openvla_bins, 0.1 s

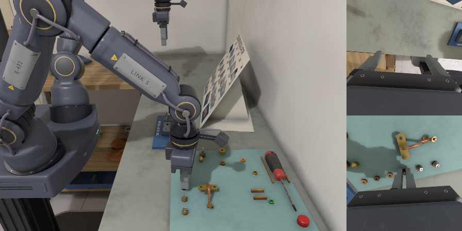R 31 171 672, 4 88 47, -19 47 -86, 8. L -38 -335 1156, 4 88 47, -2 47 -88, 110. Base. Camera 1350, -4 -88 -47

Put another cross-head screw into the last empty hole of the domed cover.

128 121 125 128 129 129 0 128 128 128 128 128 128 255 128 128 128
